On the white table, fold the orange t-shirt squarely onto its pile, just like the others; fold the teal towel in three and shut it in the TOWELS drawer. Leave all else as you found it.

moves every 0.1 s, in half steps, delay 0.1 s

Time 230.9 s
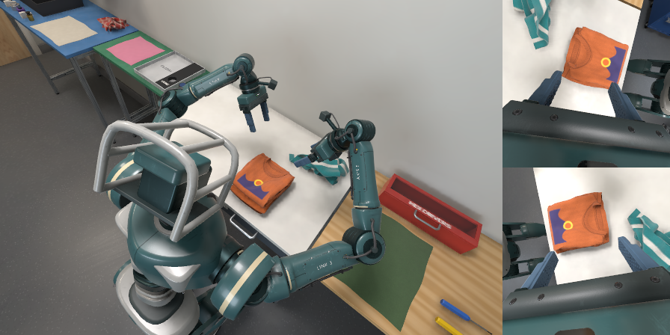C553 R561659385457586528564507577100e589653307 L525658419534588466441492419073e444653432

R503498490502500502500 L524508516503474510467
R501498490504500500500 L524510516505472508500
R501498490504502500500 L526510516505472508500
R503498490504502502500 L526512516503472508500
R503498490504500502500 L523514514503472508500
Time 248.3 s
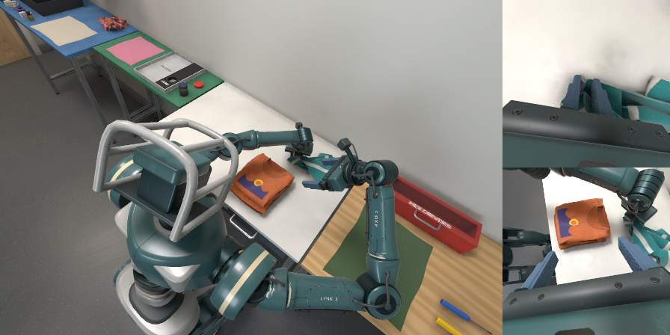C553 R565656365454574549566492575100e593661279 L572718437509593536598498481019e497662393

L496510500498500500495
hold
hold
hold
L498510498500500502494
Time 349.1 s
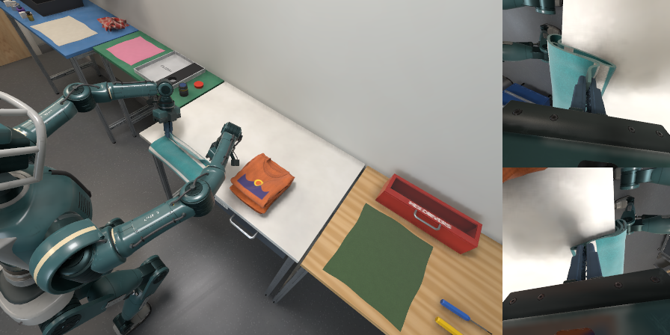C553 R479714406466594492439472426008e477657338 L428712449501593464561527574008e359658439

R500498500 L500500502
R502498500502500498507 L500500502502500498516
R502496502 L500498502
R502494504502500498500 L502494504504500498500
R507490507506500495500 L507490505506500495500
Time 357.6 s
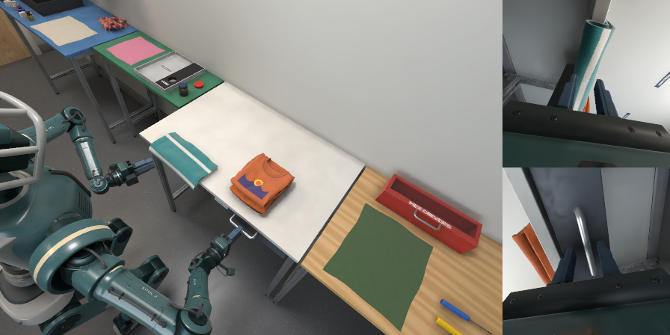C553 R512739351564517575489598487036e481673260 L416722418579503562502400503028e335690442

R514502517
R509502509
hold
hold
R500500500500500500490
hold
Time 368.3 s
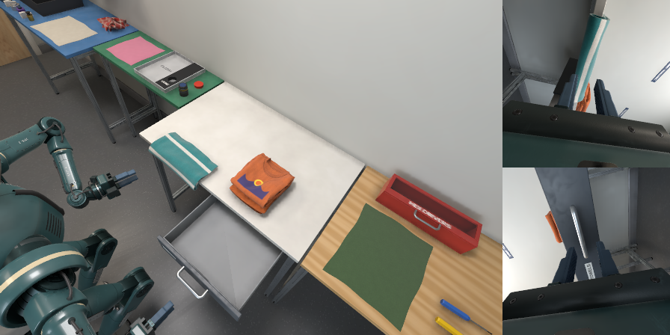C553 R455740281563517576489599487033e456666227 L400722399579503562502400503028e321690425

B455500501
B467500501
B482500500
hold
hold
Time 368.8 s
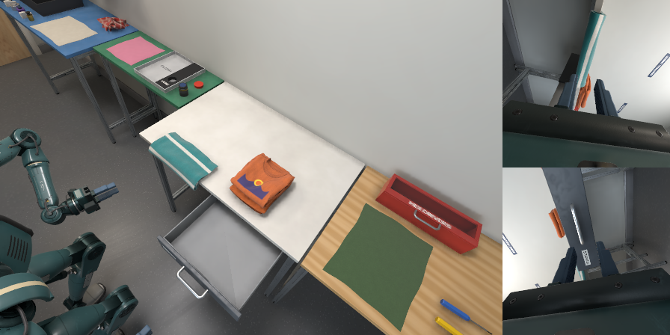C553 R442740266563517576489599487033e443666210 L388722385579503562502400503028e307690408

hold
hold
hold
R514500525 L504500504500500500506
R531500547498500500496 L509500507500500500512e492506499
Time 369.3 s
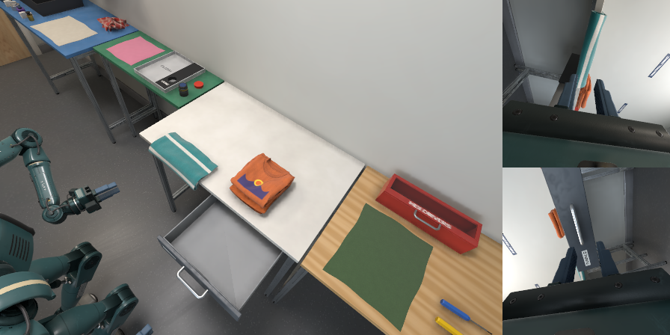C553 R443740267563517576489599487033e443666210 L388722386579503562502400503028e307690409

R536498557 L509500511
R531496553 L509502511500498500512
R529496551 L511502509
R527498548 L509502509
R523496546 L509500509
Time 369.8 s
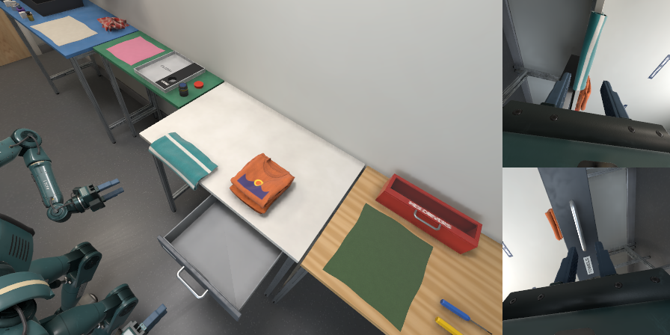C553 R452739282563517576489599487029e443666211 L391722388578503563502400503050e307690409

R520496544 L509500509
R518496540 L509500509
R516494537 L509500511500498500500
R511490533 L509500511
R507488531 L511502509
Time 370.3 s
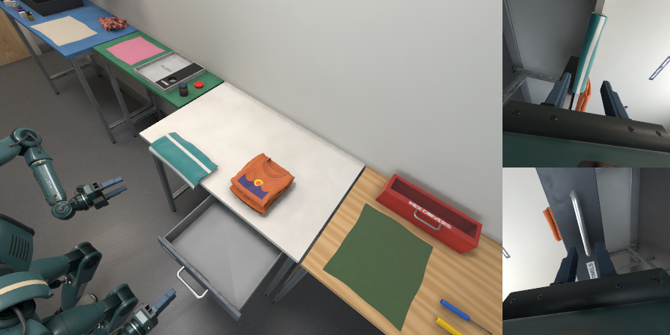C553 R457738294563517576489598486029e445668213 L393722391577503563502400503050e307690409

R505478528 L509502509
R503470526 L509500509500498500500
R500460524 L509500509
R498454522 L509500509
R498450522 L509500509
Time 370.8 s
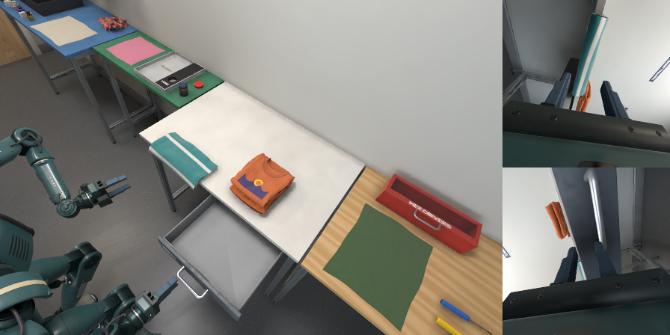C553 R458730301563518576489598486029e445667212 L396723394577503564502400503050e308690409

R499452526 L509500509500498500500
R503456528e498488498 L511502509e510494501
R507462531 L511502509
R512466537498500502500 L509500509
R519466546 L509500511
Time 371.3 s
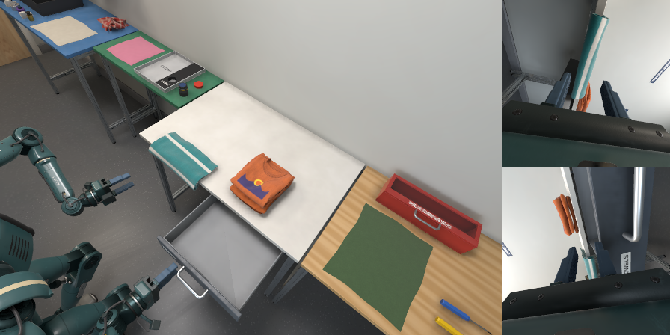C553 R459718309563518576489598486029e443663210 L399723396576503565502400503050e309689409

R523470550496500502500 L509502511500498502500
R525474554494502505500 L509502509
R526474556495502507500 L509500509
R525474554493500507500 L509500511
R525476550493500507500 L511500509
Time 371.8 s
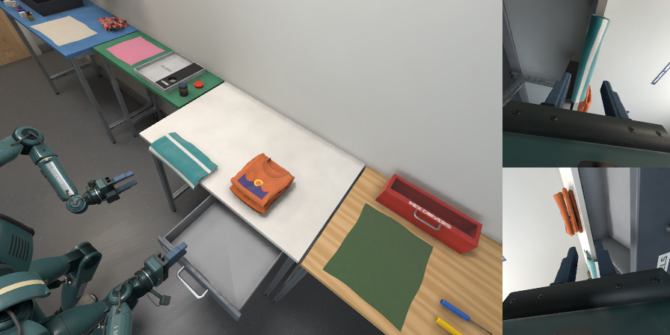C553 R465711323562524574484597482029e447666215 L401723399576504565503400503050e310688409

R523478546491500507500 L511500509500498500500
R520480544489500509500 L509500509
R520480542489500511500 L509502509
R518480540487498513500 L509502509
R516480539483498516500 L509500509
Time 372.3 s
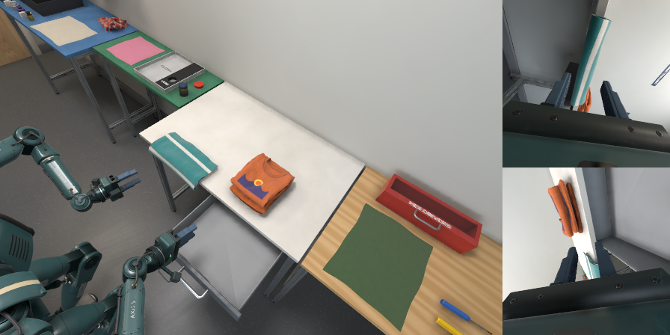C553 R471705336559536572477593472029e452669223 L404723402575504566503400503050e311688409

R516482539483498516500 L509500509500498500500
R516484537482498518500 L511500509
R515486535480498520500 L511500509e510496499
R511486531480498520500 L509500509e508492501
R506492520 L505502506
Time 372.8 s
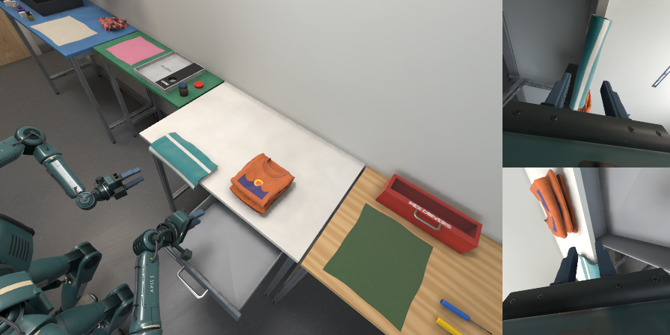C553 R475700346550558565463582456029e458668235 L407723405574504567502400503050e313688409

R501498506496500504500 L500502502
hold
hold
R478504524506498495500e506502520 L502500504500500500505
R458508546513496493500e510510539 L507500507500498498510
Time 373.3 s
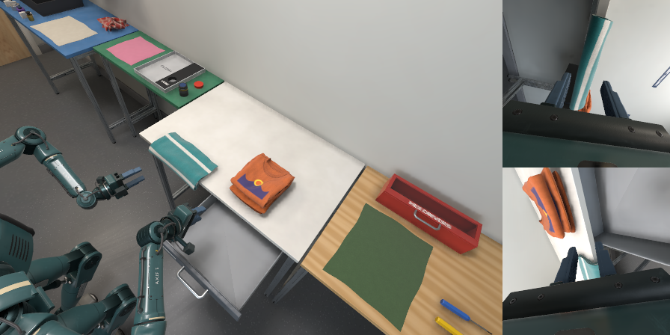C553 R476699348548561563461579453029e459668239 L407723405574504567503400503050e313687409

R451510555515494490500e511516547 L507500509
R455510553515494490500 L507500507500500500511
R455508551513496493500 L507498507
R456510548513496493500 L507500507500500500511
R460512546513496491500 L509500509
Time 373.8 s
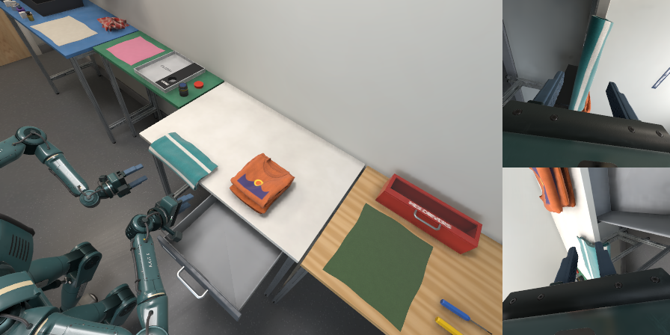C553 R463702363549548573469588463029e462672251 L409723407574503567502400503075e314687409

R464512544513496491500 L509498507
R464512544513496493500 L507498507
R466514541511496493500 L507500507
R469514537509498493500 L507500509
R473514535509498493500e492522541 L507500507
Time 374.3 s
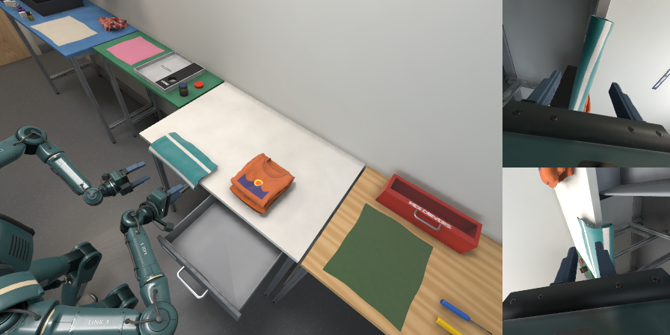C553 R453705375550535579477593473029e461681264 L411723410574503567502400503080e314687409

R477514532511498491500e491520535 L507500507
R479514532511498491500 L507500507
R483516528507498493500 L507500507
R486516525507498493515 L507500507
R488516523509500493500 L507500509
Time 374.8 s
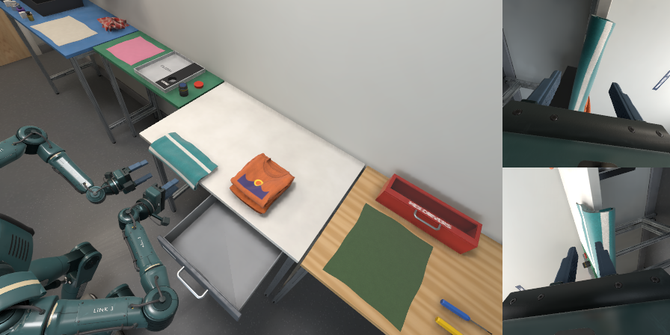C553 R447709383551524583485597481031e459687273 L413723412574503567502400503080e315686408

R490516521507500493524 L507500509
R490518521507500493500 L507498507
R490520521508500495517 L507498507
R490520521508500495500 L507500509
R492520521507500493511 L507500509
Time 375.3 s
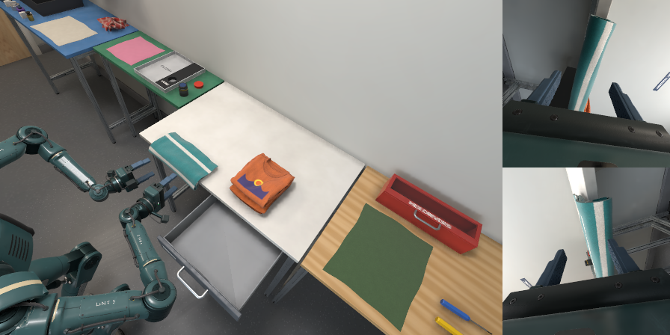C553 R444714389552515584490599488070e455694279 L415723414574503567502400503080e316686408

R496522518505500493500 L507500507
R496522517506500495500 L507500507
R497522514506500495500 L509500507
R499524514506500495500 L509500507
R501524512506500495500 L507500507
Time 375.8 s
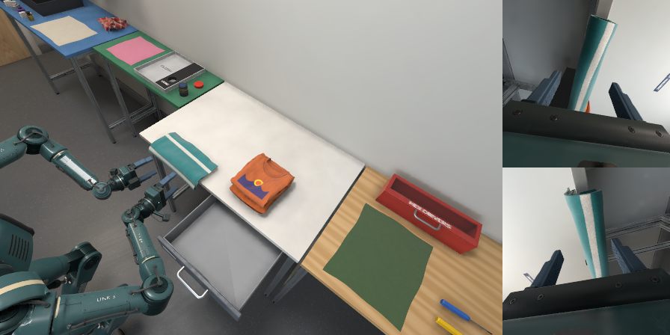C553 R443720394553507585495600494080e451699284 L417723416574503567502400503080e317686408

R503524510506500495500 L507500507e506492501
R503514506
hold
hold
hold
hold
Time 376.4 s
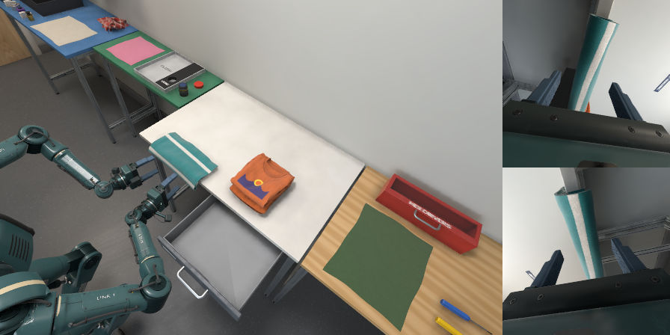C553 R443724396553503585498600497080e449702285 L418723418574503567502400503080e318685408

hold
hold
R502500500 L498500502
Re504492502
hold
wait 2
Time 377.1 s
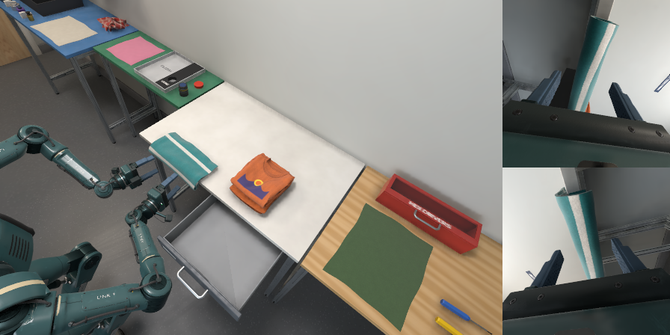C553 R444724396553503585498600497080e450701286 L418723418574503567502400503080e317685408

R509500513 L513498513502502500500
R521500528502498498500 L525498526504502500500
R525498532 L527498530
R525498528502500498500 L525498528502500498500
R520498524 L522496524502500498500
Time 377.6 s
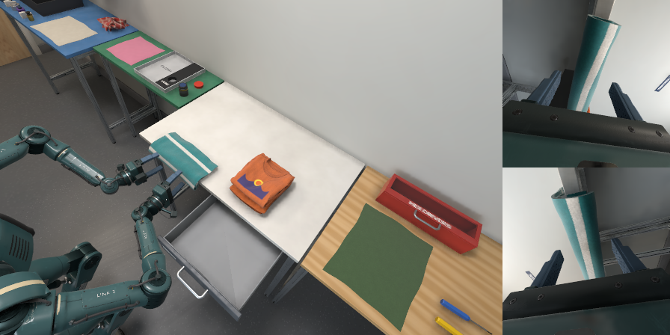C553 R448724401552502585499600498080e449701288 L422722423574502567501400501080e319685408

R518498520 L520498520
R514496519502500500500 L516496519502500500500e514494497
R512498517 L513496515e510490499
R511498511 L511496511
R507498507 L507494509
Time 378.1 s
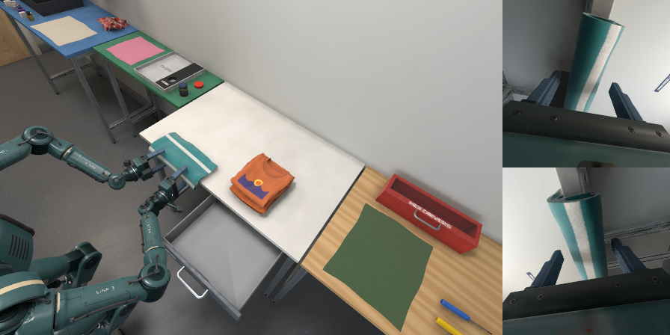C553 R452723407553500585500600500080e448701292 L427721428574500567501400500080e323684407

R502496504 L505492506500500498500
R500494502 L502494502
R500492500 L500492498
R500490498 L498490498
R500488496 L498490498
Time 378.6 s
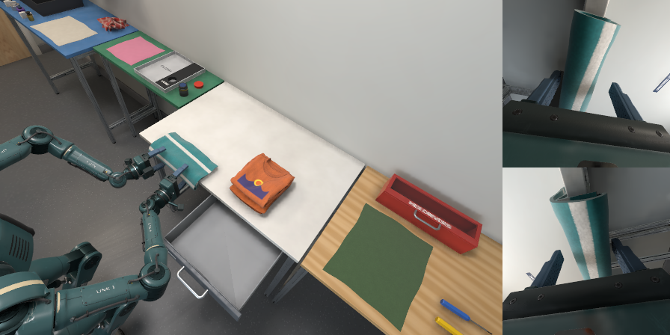C553 R453722408552501585500600500080e448700293 L428719429574500567500400500080e323684407

R498488496 L496490496
R495488494 L493490495
R493490491e506492497 L493490493
R491490491 L493492491
R491490491 L491492489
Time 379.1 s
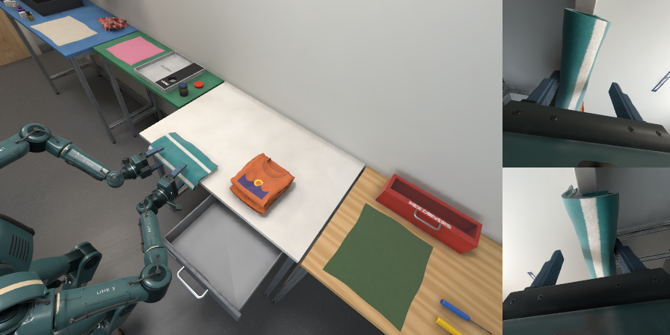C553 R452719406553500585500600500080e449699291 L427717428574500567500400500080e322682408

R491490491 L491490491
R493486493 L493486493
R495486494 L495486494
R497486494 L495488494
R498486496 L498488496
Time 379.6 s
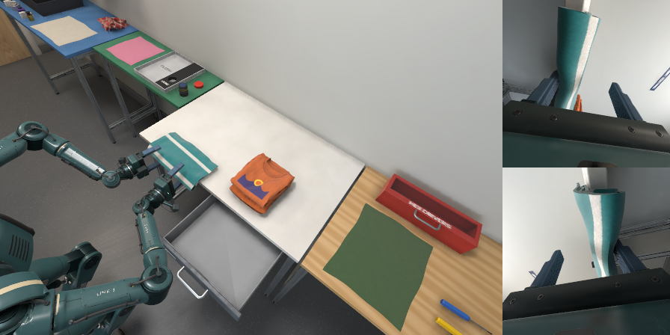C553 R450715404553501585500600499080e450697290 L425713425574500567500400500080e320681409

R498486498 L498486498500500502500
R498486498 L498488498
R498486498498500500500 L500490498498500502500
R500490500498500502500 L500492500
R502494502 L500494502498500500500
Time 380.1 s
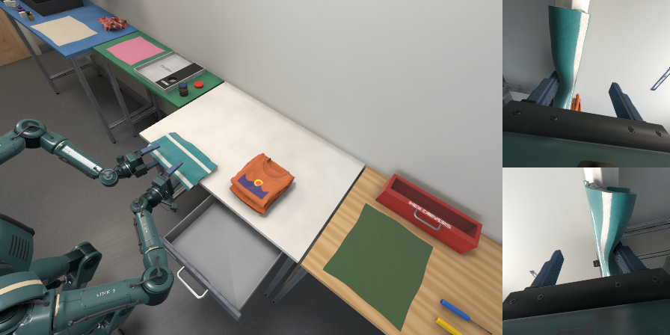C553 R449711403552502585499600499080e451696289 L424710425574501567501400500080e319679409

R504498504498500500500 L504496504498500500500
R505498508498500500500 L507496505498500502500e508490499
R507498509498500502500 L507498507e508490499
R507498509 L507498509
R505500506 L505500508
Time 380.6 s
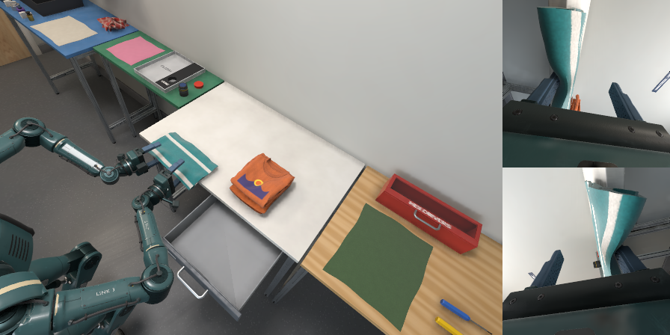C553 R451711405553503585498600497080e452695290 L425709426574503567502400502080e319677410

hold
hold
hold
R500502500500500500496 L500504500498500500496
R500506500 L500506500
R500510500500500502496 L500508500498500500496
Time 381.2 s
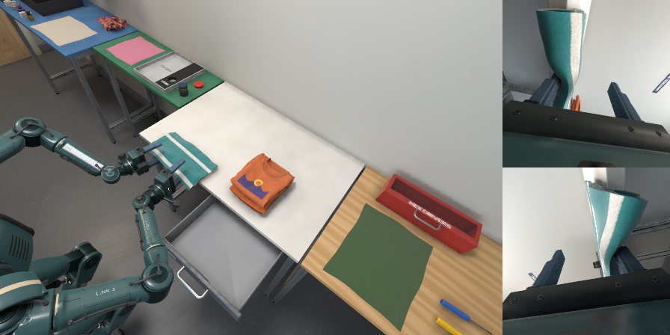C553 R451711405552503585498600497076e451695290 L426710427574503567502400503076e320677409

R500512500498500502500 L500510500498500502500
R500512500498500500496 L500512500498500502496
R500512502 L500512500
R500512502498500500496 L500512500498500500496
R500512500498500502500 L500512500
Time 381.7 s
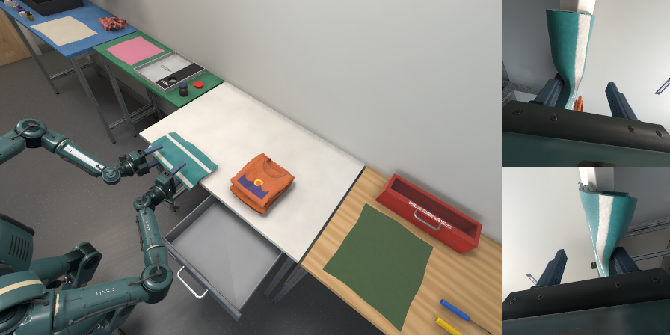C553 R451714405553505585497600496064e451696290 L426713427574505567503400504065e320678409

R500512500498500502496 L502512500498500500496
R500512500 L502512500
R500512500500500500496 L500512500500500502496
R500512500 L500512500500500502500
R500510500498500500496e500496504 L500510500498500500496
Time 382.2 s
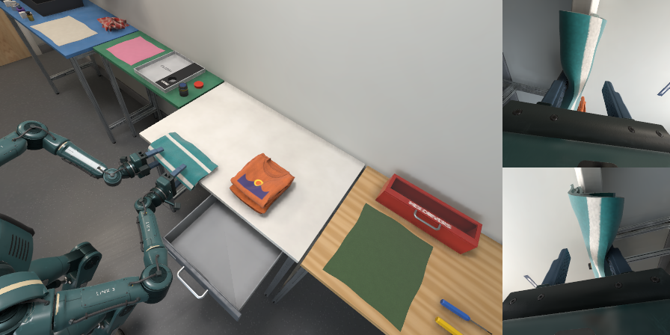C553 R451717405552506585496600495056e450697291 L426716427574506567504400505056e320680409

R500508500 L500506500
R502502500500500502496 L500504500500500500496
L500502500
R500500500500500500496 L500500500500500502496
hold
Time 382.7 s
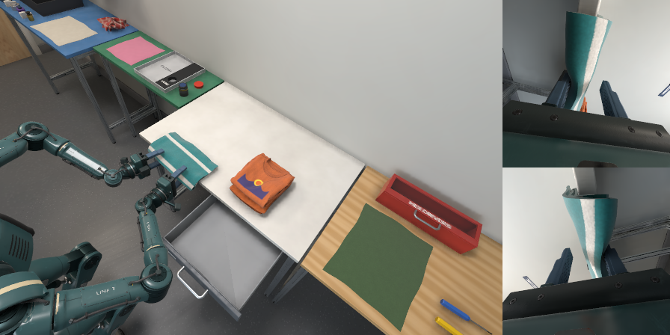C553 R451719405552507585495600495044e450697291 L426717427574507567504400506045e320681408

R500500500500500500496 L500500500500500500496
hold
R500498500500500500496 L500500500500500500496
hold
R502500500500500500496 L500500500500500500496
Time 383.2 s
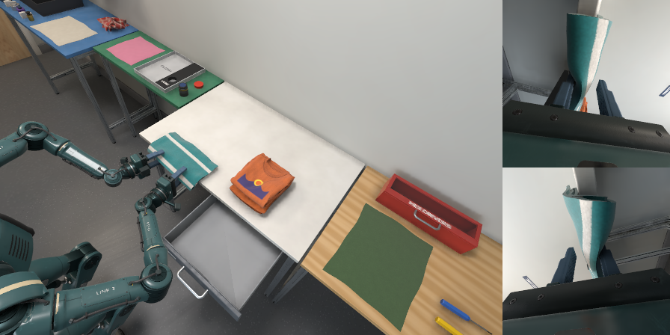C553 R451719405552507585495600495036e450697291 L426717427574507567505400506036e320681408

hold
R500500500500502500496 L500500500500500500496
hold
R500500500500500500496 L500500500500500500496
R500500500
